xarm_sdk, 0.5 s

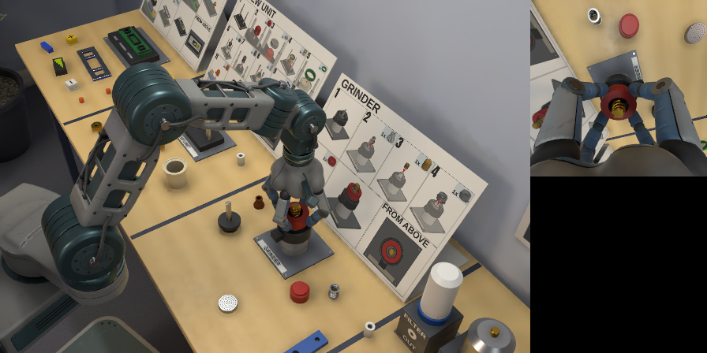R 453 -321 914, 0 0 -100, -14 99 0, 52, tips 0 -35 157, 35 0 158, 0 36 157, -36 0 157. Base. Camera -221 -796 1845, 54 45 -71, 64 -77 0
arm.set_servo_cartesian([453.0, -320.6, 914.4, 179.9, 0.0, -172.1])
arm.set_gripper_position(274)
arm.move_thumb(0.0, -34.9, 157.0)
arm.move_index(34.9, 0.0, 157.6)
arm.move_middle(0.0, 35.7, 157.5)
arm.move_ring(-35.8, 0.0, 157.3)
base.move(0.0, 0.0, 0.0)

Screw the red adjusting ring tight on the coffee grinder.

arm.set_servo_cartesian([453.7, -320.0, 915.2, 179.9, 0.0, -239.8])
arm.set_gripper_position(197)
arm.move_thumb(0.0, -17.7, 150.3)
arm.move_index(9.3, 0.0, 146.5)
arm.move_middle(0.0, 10.6, 147.0)
arm.move_ring(-10.9, 0.0, 146.9)
